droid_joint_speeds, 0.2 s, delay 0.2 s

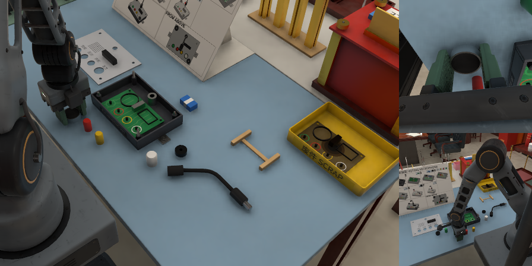R joints -49 32 131 -1 17 -41, 276 248 17, 0 0 -100, 100 1 0, 38. Torso joints 505. Base. Camera 10 -482 787, 45 48 -75, 76 -65 4

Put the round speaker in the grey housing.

[0.10, -0.45, 0.00, 0.01, 0.46, -0.11, 0.70, 0.000, 0.000, 0.000, 0.00]
